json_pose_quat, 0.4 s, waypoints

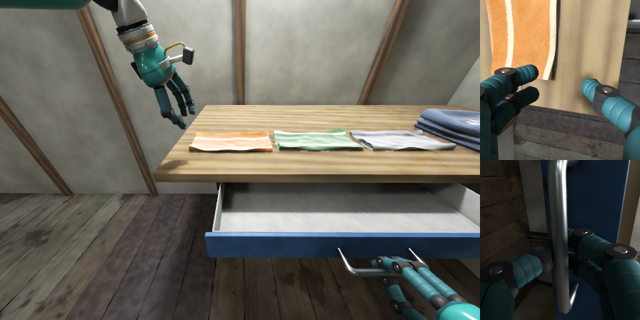R 343 -267 742, 93 1 -37, 37 0 93, 0, tips 0 -4 143, 12 1 144, -12 0 144. L 595 139 948, 26 -24 -94, -96 1 -27, 39, tips 0 29 146, 12 -28 147, -12 -28 147. Base. Head 0 32. Camera 198 0 1067, 85 0 -53, 0 -100 0
{"right": {"position": [0.343, -0.267, 0.742], "rotation": [0.394, 0.584, 0.588, 0.398], "gripper": 0.000, "thumb": [0.000, -0.004, 0.143], "index": [0.012, 0.001, 0.144], "middle": [-0.012, 0.000, 0.144]}, "left": {"position": [0.595, 0.139, 0.948], "rotation": [0.012, -0.681, 0.710, -0.179], "gripper": 0.039, "thumb": [0.000, 0.029, 0.146], "index": [0.012, -0.028, 0.147], "middle": [-0.012, -0.028, 0.147]}, "base": [0.000, 0.000, 0.000], "head": [-0.001, 0.558]}

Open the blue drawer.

{"right": {"position": [0.335, -0.268, 0.745], "rotation": [0.395, 0.583, 0.587, 0.398], "thumb": [0.000, 0.016, 0.131], "index": [0.012, -0.012, 0.137], "middle": [-0.012, -0.013, 0.137]}, "head": [-0.001, 0.556]}
